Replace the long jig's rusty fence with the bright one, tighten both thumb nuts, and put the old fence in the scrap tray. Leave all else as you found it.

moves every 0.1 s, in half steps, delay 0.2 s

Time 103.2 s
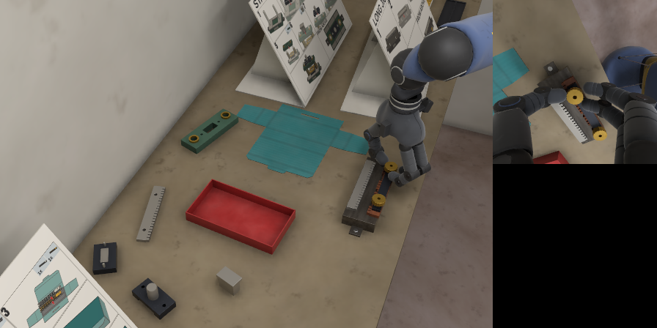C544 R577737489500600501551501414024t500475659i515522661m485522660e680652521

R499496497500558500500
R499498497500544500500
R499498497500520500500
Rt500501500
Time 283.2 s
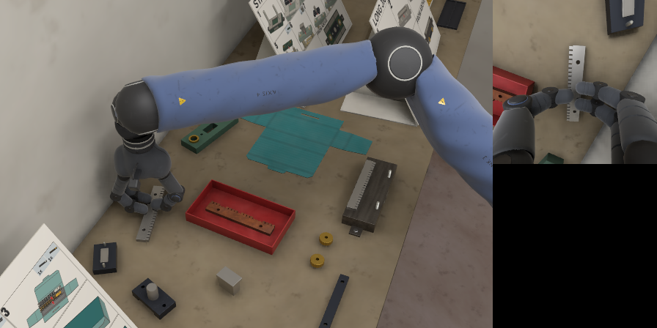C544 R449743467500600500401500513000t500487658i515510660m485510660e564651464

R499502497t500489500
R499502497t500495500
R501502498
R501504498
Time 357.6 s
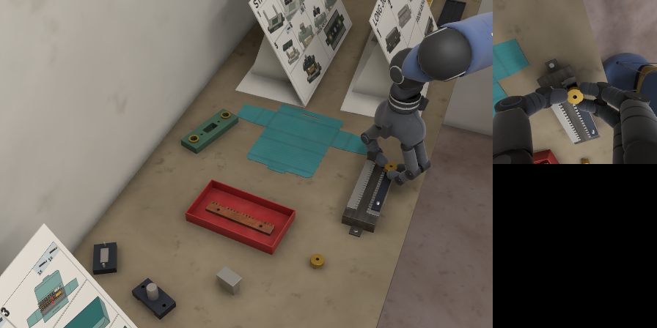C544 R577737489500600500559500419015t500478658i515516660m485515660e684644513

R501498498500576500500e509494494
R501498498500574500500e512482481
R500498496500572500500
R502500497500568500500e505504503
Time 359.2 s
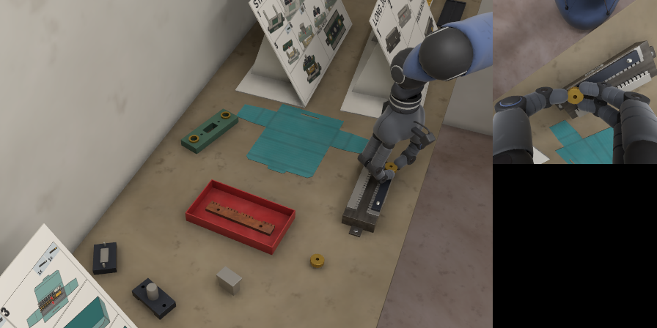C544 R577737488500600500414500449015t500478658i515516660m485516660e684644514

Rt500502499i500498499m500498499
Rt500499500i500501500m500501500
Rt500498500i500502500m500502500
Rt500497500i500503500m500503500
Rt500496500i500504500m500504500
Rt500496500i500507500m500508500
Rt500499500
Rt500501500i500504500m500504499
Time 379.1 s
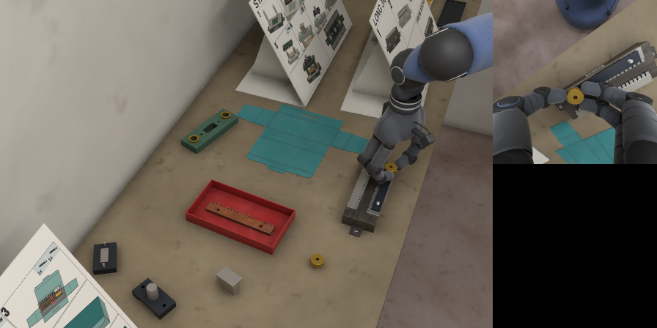C544 R577737488500600500414500449023t500474659i515520660m485519660e685643513

Rm500502500
hold
R499498497500490500500m500499500
R499498497500472500500e506498499
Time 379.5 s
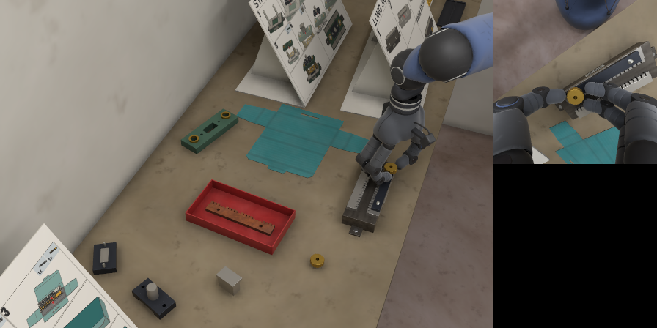C544 R577738488500600500414500449029t500474658i515525660m485526660e685643513

R501498498500454500500
R501496498502442501500
R499498497502434501500e505498496
R499498497500426500500
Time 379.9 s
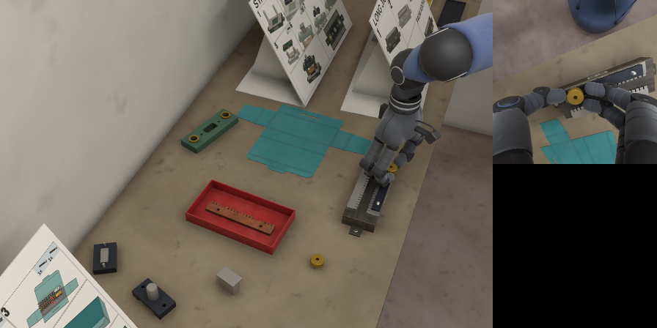C544 R577738488500600500430500429028t500474658i515525660m485525660e685642512

R499496497500418500500e503496495
R499498497500412500500
R500498496500408500500e503496495
R501498498500408500500
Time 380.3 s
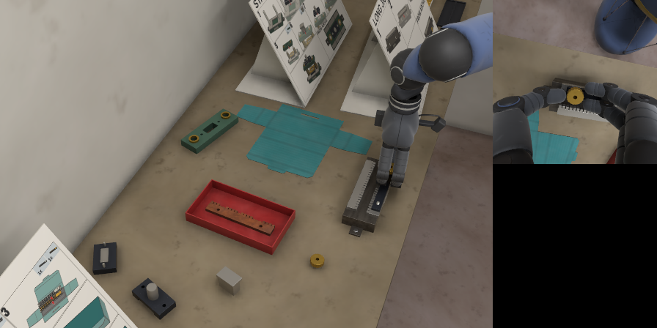C544 R577738488500600500482500402028t500474658i515525660m485525660e685641511

R501496498502408501500e504494493
R499498497502408501500
R499496497500408500500e502494494
R499498497500408500500
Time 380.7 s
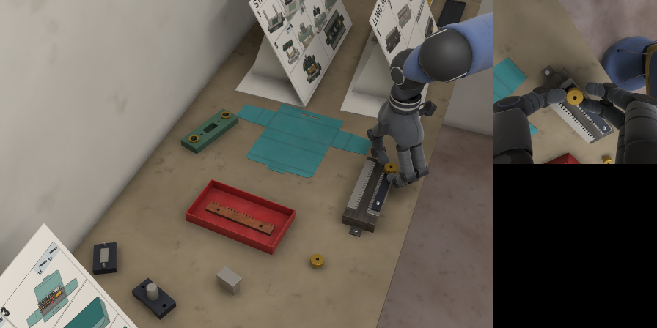C544 R577738489500600500551500414028t500474658i515525660m485525660e686639509

R499496497500408500500e504494493
R501496498500408500500
R499496497502408501500e505494492
R499498497502408501500
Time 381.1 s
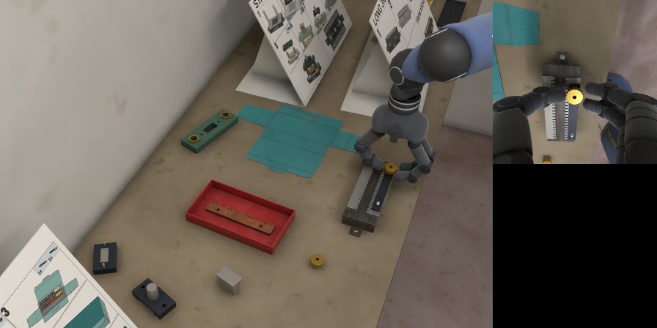C544 R577737489500600499595499469028t500474658i515525660m485525660e686638507

R501498498500408500500e504494493
R501498498500412500500e501512513
R499498497500416500500e499522523
R501500498500422500500
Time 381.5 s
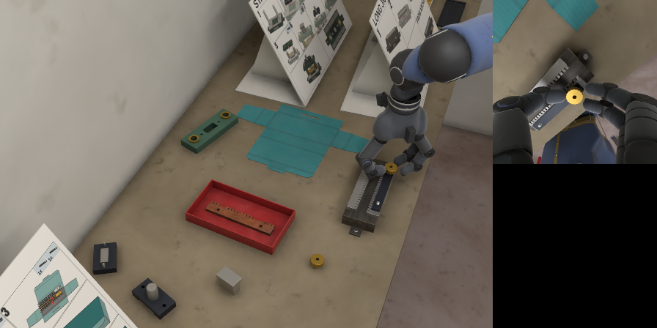C544 R577737489501600500592500539028t500474658i515525660m485525660e686636505

R499496497500428500500
R500496496500438500500
R500498496500450500500e504498498
R499498497500466500500
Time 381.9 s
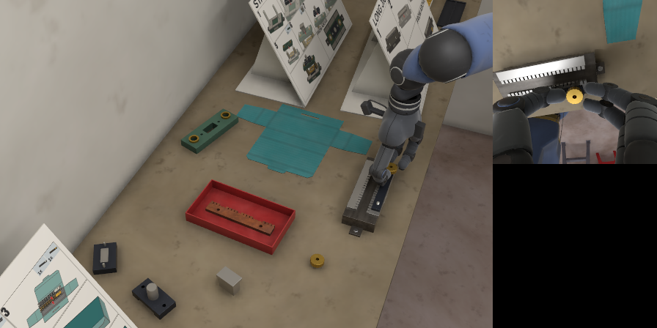C544 R577737489500600500556500583028t500474658i515525660m485525660e686638507

R499496497502484501500
hold
hold
Rt500504500i500496500m500496500
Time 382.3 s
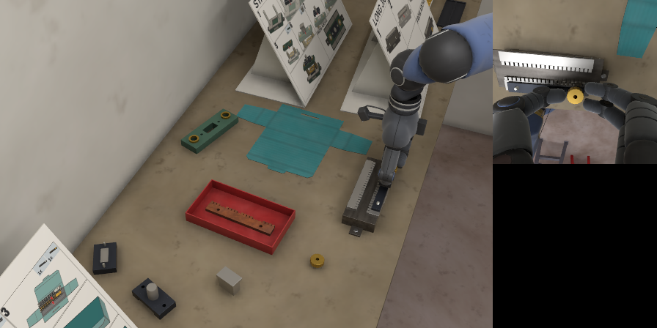C544 R577737489500600500537500593028t500474658i515525660m485525660e686637506

Ri500495500m500495500
Rt500504500i500495500
Rt500498500i500495500m500495500
Ri500495500m500495500
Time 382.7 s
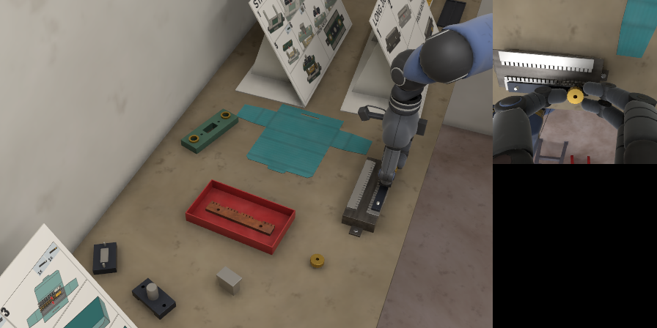C544 R577737488500600500537500593022t500477659i515521660m485521660e686637507

Ri500495500
Ri500501500m500495500
Rt500504499i500498499m500498499
Rt500511496i500493496m500494497
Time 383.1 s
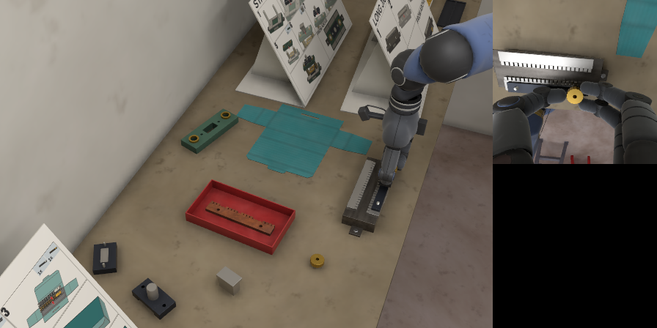C544 R577737489500600500537500593020t500474659i515518661m485516660e686637507

Rt500517492i500487493m500489493
Rt500514493i500488494m500489494
Rt500513494m500489495
Ri500489495
hold
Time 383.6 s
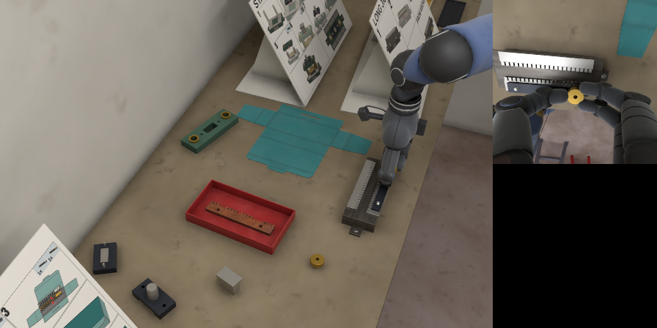C544 R577738489500600500537500593015t500478658i515516659m485515659e686637507

hold
R501496498500508500500
R501496498500514500500
R501498498500518500500t500514493i500489495
R501498498500520500500t500516491i500487494m500487493
R501496498500522500500t500517490i500486493m500486492
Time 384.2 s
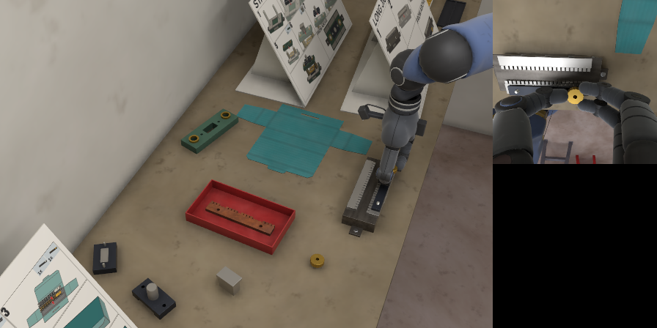C544 R577737489500600500543500590015t500478658i515516659m485515660e686637507

R501496498500524500500t500518489m500485492
R501498498500528500500e502502501
R501498498500530500500i500486493
R501496498500530500500
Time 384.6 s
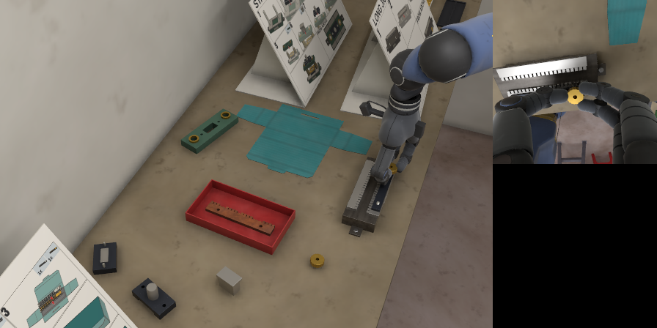C544 R577738489500600500559500581014t500478658i515515659m485515659e685638508

R501496498500532500500
R501496498502534501500
R500496500502536501500e505504503
R501496498500538500500
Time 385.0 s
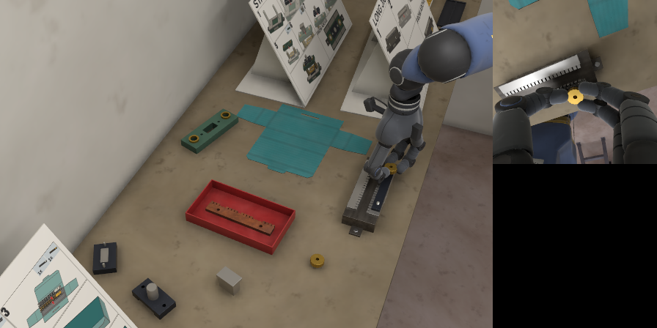C544 R577738489500600500576500565014t500479658i515515659m485515659e685638508

R501496498500538500500
R501496498500540500500
R501496498500540500500e504506505
R501496498500540500500
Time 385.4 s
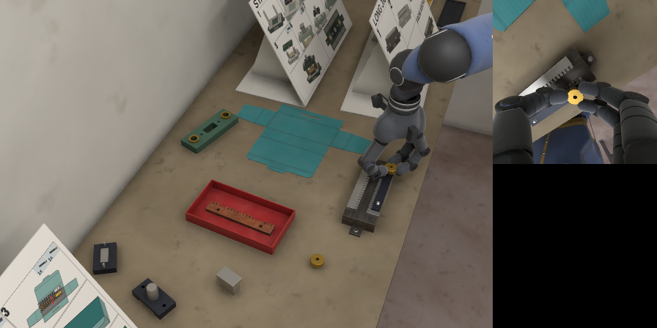C544 R577738489500600500591500540014t500478658i515515660m485515659e685639509

R501498498500542500500
R501498498500544500500
R501496498500544500500e506506506
R503496499500544500500
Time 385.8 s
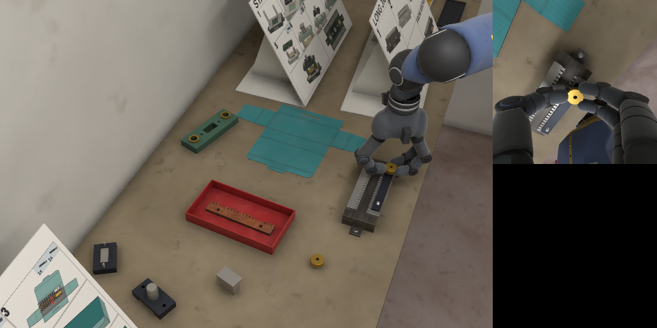C544 R577738489501600500600499510014t500479658i515515659m485515659e685640509

R503496499500544500500
R501496498500544500500e506508506
R501496498500544500500
R503496499502544501500
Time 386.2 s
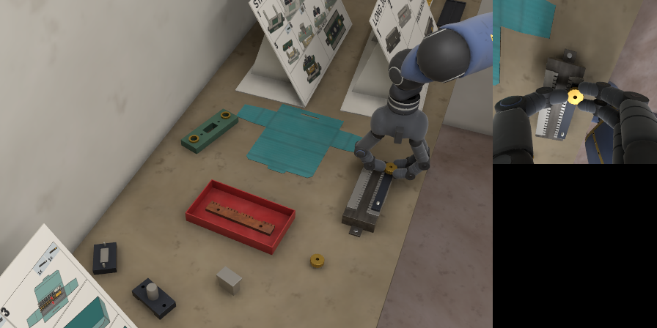C544 R577738489501600500597499476014t500479658i515515659m485515659e684641510

R502496501502544501500e507506507
R500496500499544502500
R501496498499544502500
R501496498500542500500e504506505
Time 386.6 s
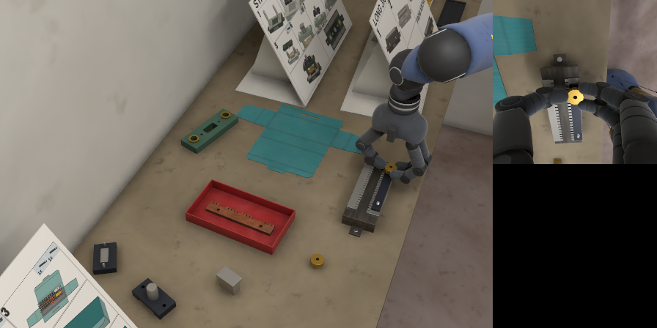C544 R577738489500600500584500446014t500479658i515515660m485515660e684641511

R501496498500542500500
R501496498500542500500
R501496498500542500500t500517491i500488494m500486493
R501496498500540500500t500517490e505504503
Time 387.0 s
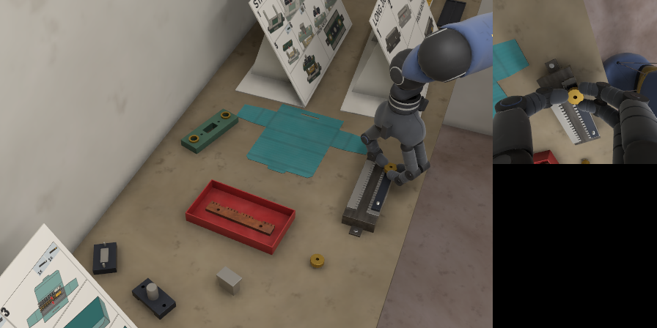C544 R577738489500600500562500422014t500479658i515514660m485515660e685642512

R501496498500538500500t500518489i500487493m500485492
R501498498500538500500
R501498498500536500500
R503498499500534500500e505504503
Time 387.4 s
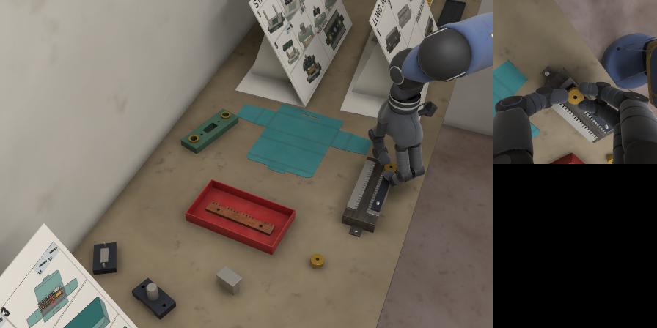C544 R577738489500600499536499407014t500479658i515515660m485516660e684643513

R503498499502534501500
R501498498502532501500
R501498498500530500500
R501498498500528500500
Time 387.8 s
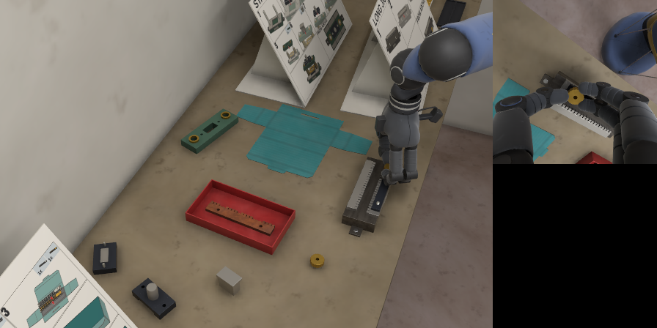C544 R577738489500600500511500401013t500479658i515515659m485516660e685643513

R501498498500526500500
R501498498500520500500
R501498498500512500500
R501498498500508500500
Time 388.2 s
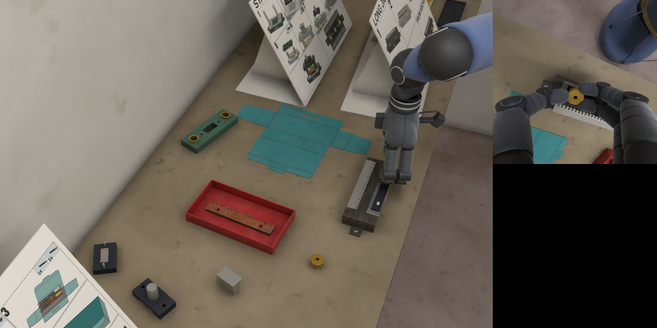C544 R577738489500600499491499400013t500479658i515514659m485516660e684644514

R501498498501508498500e502498497
R501498498503508499500
R501498498502508501500
R501498498500508500500
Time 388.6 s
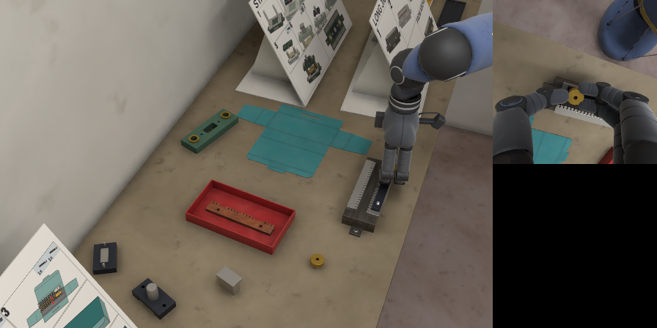C544 R577738489500600500485500401013t500479658i515514659m485517660e684644514

R501498498500506500500
R501498498500506500500t500517491m500483491
R501498498500506500500
R501498498500508500500
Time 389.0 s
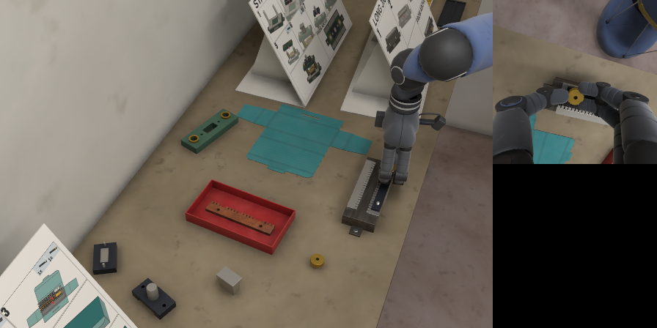C544 R577738489500600500481499402013t500479657i515514659m485517660e685644514

hold
hold
R501498498501506498500
R501498498501510498500
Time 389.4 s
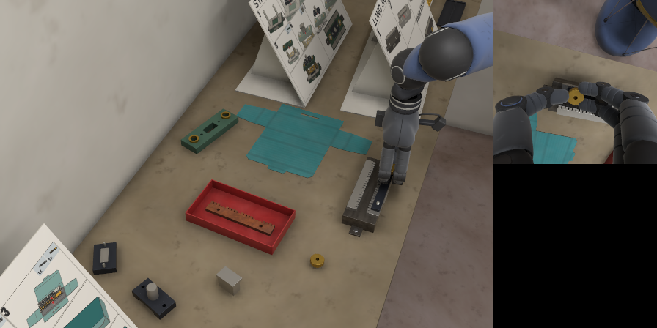C544 R577738489500600499478499403013t500479658i515514659m485517660e685645514

R499498497502510501500
R501498498502512501500
R501498498500512500500
R501498498500512500500
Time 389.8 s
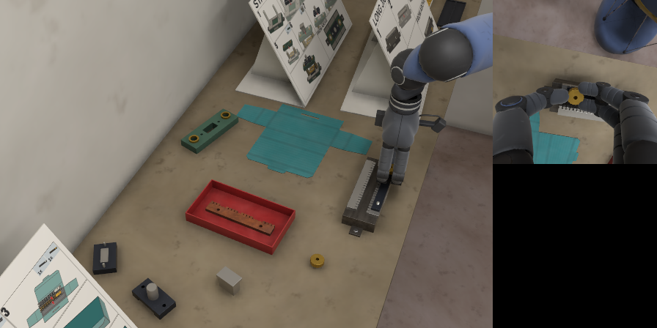C544 R577738489500600500472500404013t500479658i515514659m485517660e684645514

R501498498500512500500
R501498498500510500500
hold
hold
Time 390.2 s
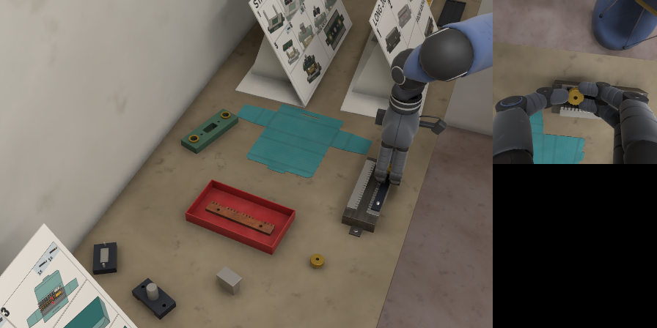C544 R577738489500600500465500406013t500479658i515514659m485517660e684645515

Rt500513493i500491496m500486493
Rt500505498i500497499m500495498
Rt500499500i500501500m500501500
Rt500498500i500502500m500501500
Rt500497500i500503500m500502500
Rt500496500i500504500m500503500
Rt500491500i500512499m500509499
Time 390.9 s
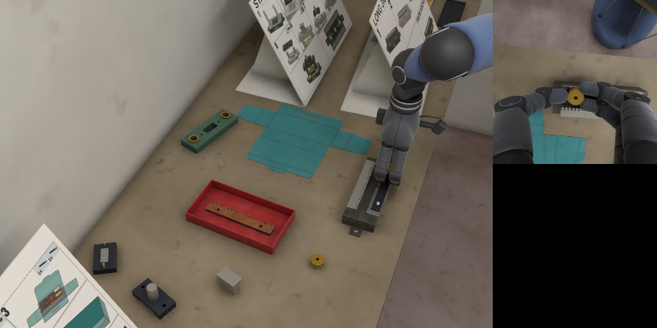C544 R577738489499600500463499407018t500477658i515516660m485520660e685645515

Rt500495500i500513499m500510499
R499498497i500509500m500508500
Ri500503500m500502500
Ri500499501
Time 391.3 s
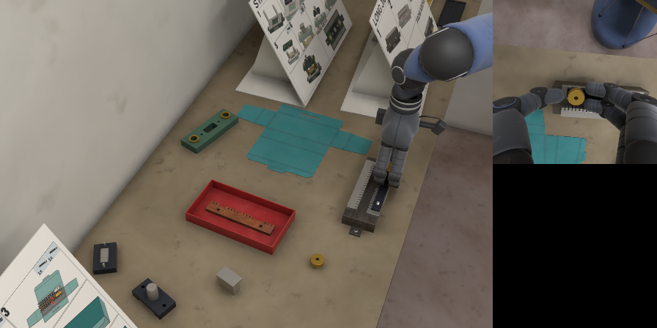C544 R577738489500600500463499407035t500470658i515527659m485528660e685645515

Rm500498500
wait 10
R499488497e503494495
R500478496
R500472496
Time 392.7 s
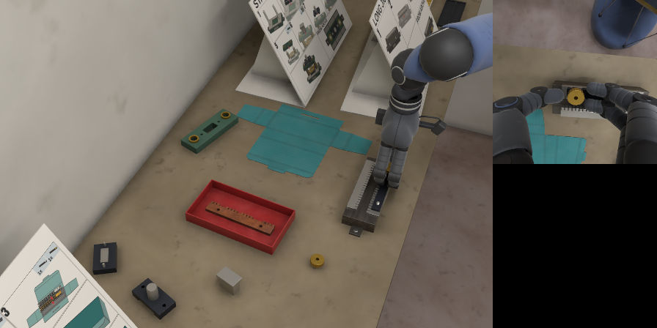C544 R577738489500600500463499407034t500471658i515528660m485527660e684645515

R499472497
R497470498500498500500e504488486
R498468496501494498500e507474471
R495468490501486498500e506462461
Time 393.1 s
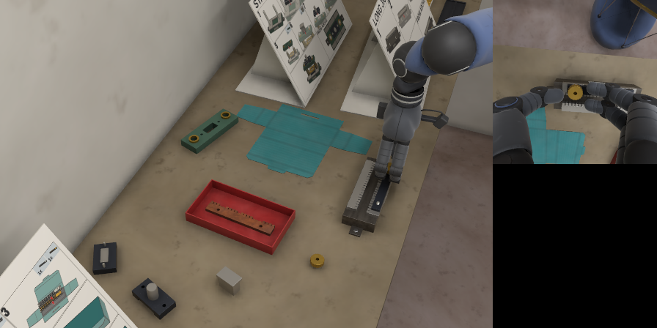C544 R577733488499600500463499407034t500471658i515528660m485527660e685643513

R489468484500478500500e499468468
R482478477500474500500e490480482
R478490472502474501500
R477496466500472500500
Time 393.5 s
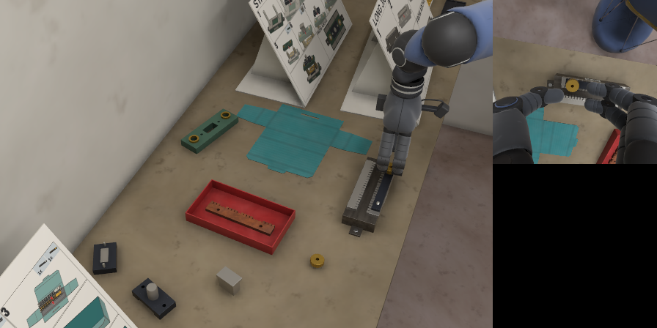C544 R576726487500600500473500404034t500471658i515528660m485527660e685635505

R473498464500470500500
R472498463500468500500
R473498461500468500500
R472498458499468502500
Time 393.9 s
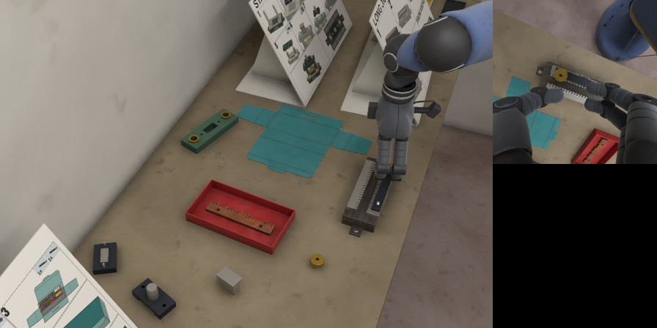C544 R570725480500600500495500400034t500471658i515528660m485527660e679632502

R472498458499468502500e469500504
R470498457499466502500
R469498456500464500500
R468496453500466500500
